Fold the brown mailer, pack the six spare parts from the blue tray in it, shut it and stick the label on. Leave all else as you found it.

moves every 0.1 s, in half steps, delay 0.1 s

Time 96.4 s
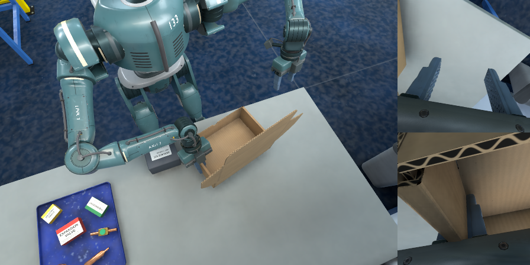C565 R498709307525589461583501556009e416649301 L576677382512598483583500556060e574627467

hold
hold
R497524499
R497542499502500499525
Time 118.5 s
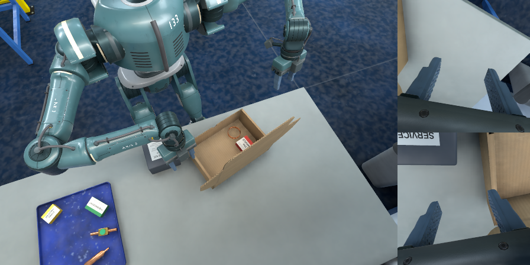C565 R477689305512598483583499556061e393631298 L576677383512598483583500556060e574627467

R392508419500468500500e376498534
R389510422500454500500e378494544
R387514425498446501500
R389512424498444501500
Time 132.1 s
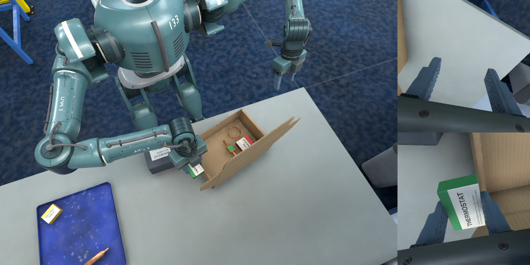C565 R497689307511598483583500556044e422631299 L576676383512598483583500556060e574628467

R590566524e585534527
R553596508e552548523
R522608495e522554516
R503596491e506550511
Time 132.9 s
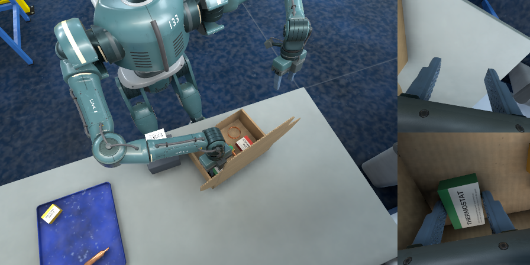C565 R513716310512598483583500555054e435645305 L576676383512598483583500556060e574627467

hold
R500502500
hold
hold
hold
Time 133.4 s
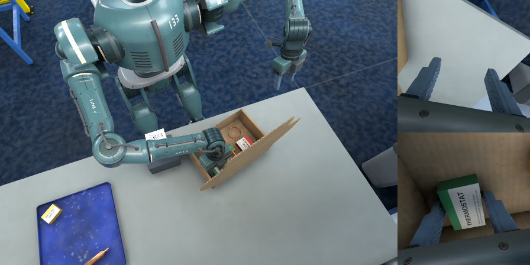C565 R513716310512598483583500555054e435645305 L576677383512598483583500556060e574627467

R495466504
R490430509
R485398511
R472388511e473440481
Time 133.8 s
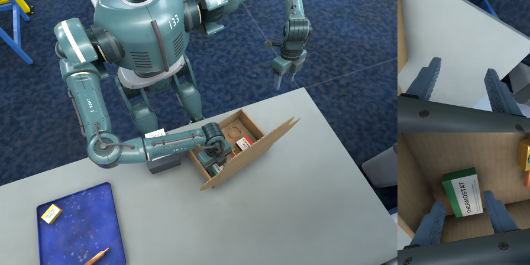C565 R511704312512598483583500555054e433639303 L576677383512598483583500556060e574627467

R441404494e441444475
R405436474501500502500e409460473
R381470458e381480476
R375490452e371486485
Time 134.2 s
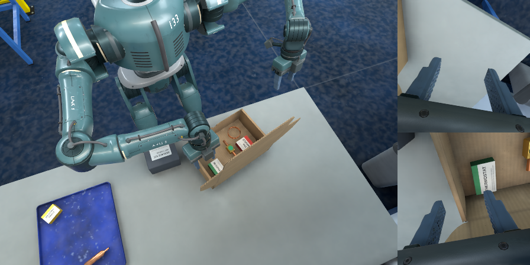C565 R494689308512598482583500556054e416630298 L576676383512598482583500556060e574627467

R373500453
R371504453501502502504
R369504458501516502500
R368508463501530502500
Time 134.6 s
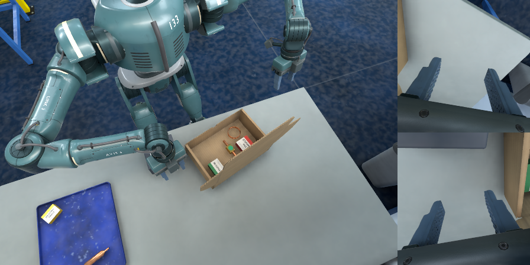C565 R471689299512598482584500554058e394630298 L576676383512598483583500556060e574628467

R368510469500540500500
R367512472500542500500e381494553
R367512474501544502500
R368510475501544502500
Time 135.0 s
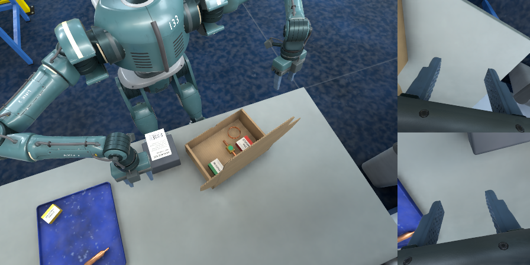C565 R440691292506598480597499525058e362630310 L576677383512598483583500556060e574628467

R368510475501544502500
R367510474501544502500
R369510473501544502500
R369510473500542500500
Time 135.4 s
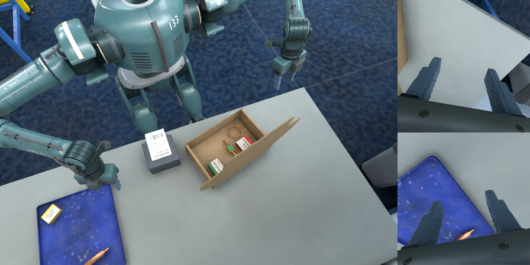C565 R415693288500598479600500497058e348630323 L576676383512598483583500556060e574628467

R367510474500542500500
R367510474499544503500
R372510474499544503500
R379508476500540500500
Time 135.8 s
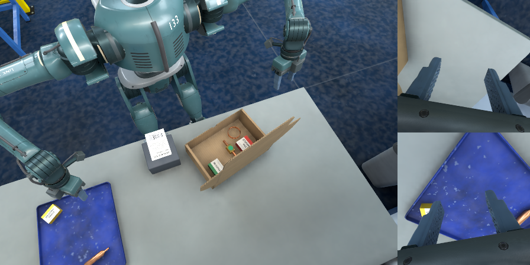C565 R387695283493598480594500466058e336629340 L576676383512598483583500556060e574628467

R397506481500534500500
R421506483500526500500
R457504491501514502500
hold
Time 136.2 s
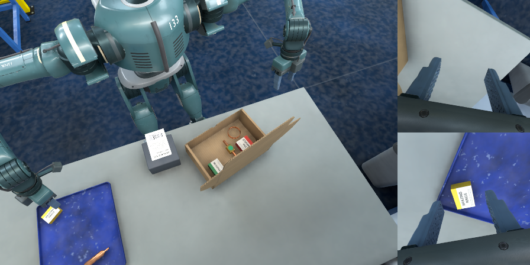C565 R367697279489598483584500445058e332627349 L576676383512598483583500556060e574628467

R500500500
hold
R499504498
R494522487
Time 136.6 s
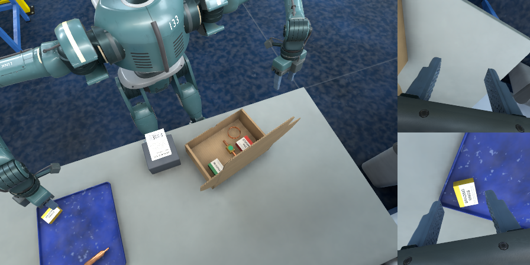C565 R367697278489598483584500445058e333627349 L576677383512598483583500556060e574628467

R488542475
R483562466
R481574466
R486570477
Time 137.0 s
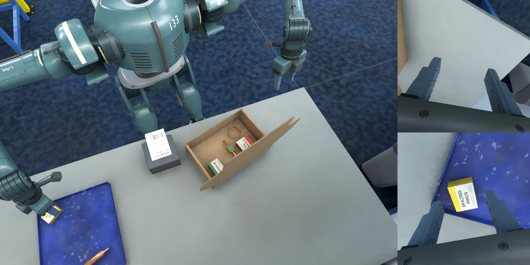C565 R364706273488598483584500445058e334628344 L576677383512598483583500556060e574628467

R492554488
R496528495
R499510498
hold
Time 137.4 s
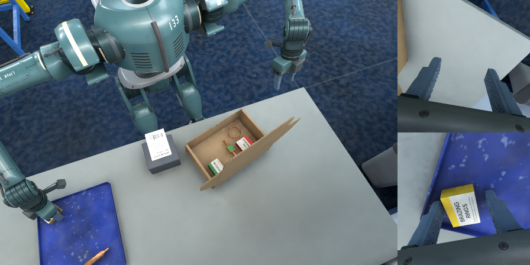C565 R363716271488598483584500445058e337629339 L576676383512598483583500556060e574628467

R500500500500500500473
hold
hold
hold
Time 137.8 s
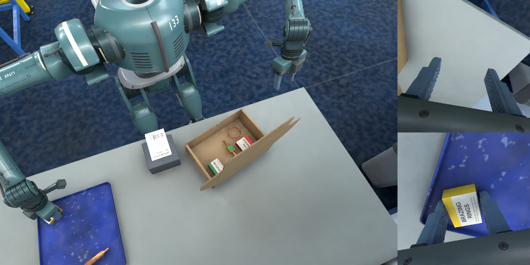C565 R363716271488598483584500445040e337629339 L576677383512598483583500556060e574628467

hold
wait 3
R500468500
R500432500
R502400499
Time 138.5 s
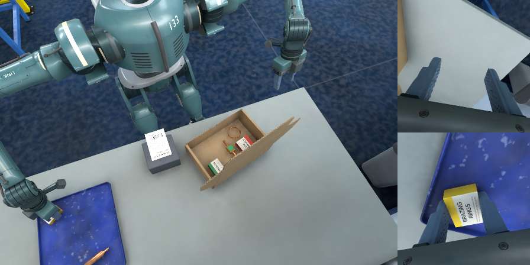C565 R362712270488598483584500445039e336628341 L576677382512598483583500556060e574628467

R509390501500498500500
R543404509500488500500e494502514 Le500498500
R580430520500474500500
R608464528500466500500
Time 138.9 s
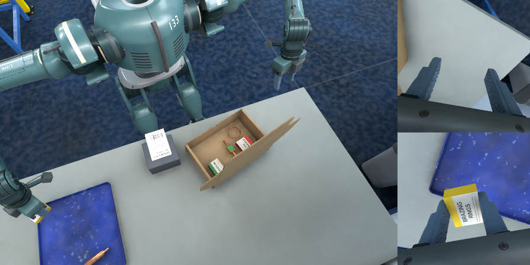C565 R368691272490598482587500450039e334628344 L576676383512598483583500556060e574628467

R620490533502462499500
R624500533502460499500
R624500533500460500500
R624500533500462500500
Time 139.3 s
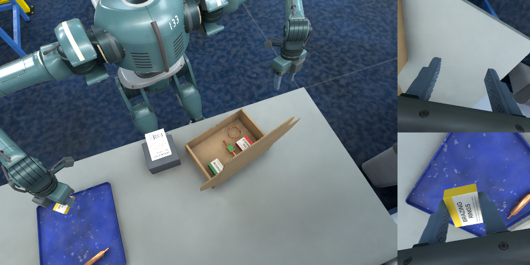C565 R390689278494598480596500473039e337628338 L576677383512598483583500556060e574628467

R624502533500462500500e547500430
R624502533501460497500e556496427
R624500533501460497500e566498426
R624500533500460500500e575500425
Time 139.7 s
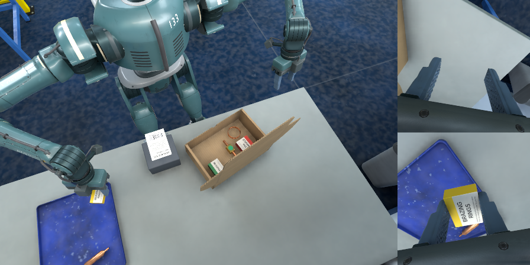C565 R416689284500598479600500501039e347629324 L576676382512598482583500556060e574626467

R624498531500462500500
R624498531499462498500
R624500533501462497500
R625500535499460498500
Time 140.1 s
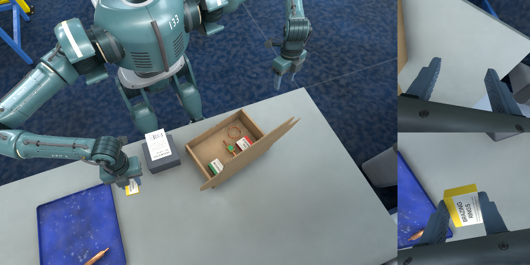C565 R446689292506598480595500532039e371629306 L576676383512598483583500556060e574627467

R622500538500462500500
R613500552500470500500e609502467
R606500569499482498500e612500476
R596500582499492498500e615500486
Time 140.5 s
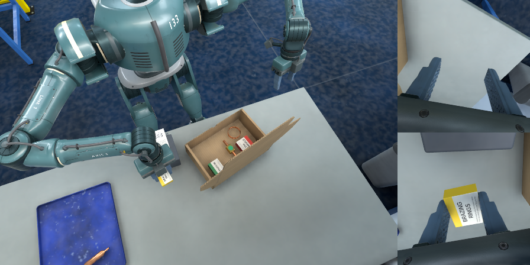C565 R471689301511598483584501554039e394630298 L576676382512598483583500556060e574627467

R590500591e616504494
R585498594e617506504
R583506593e616508513 Le500502500
R571538576e599522519
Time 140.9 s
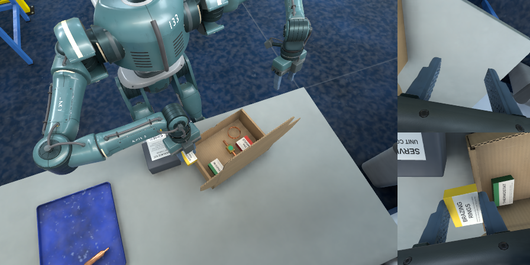C565 R490689320511598482583500555039e419631298 L576676383512598483583500556060e574627467

R556574556e574540520
R533596525
R516604503
R504590494
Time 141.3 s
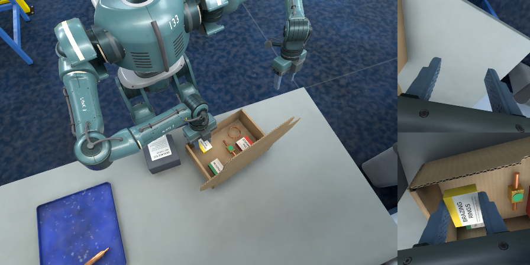C565 R500705330511598482583501555039e430641302 L576677383512598483583500556060e574627467

R500566494500498500510
R501534496
hold
hold
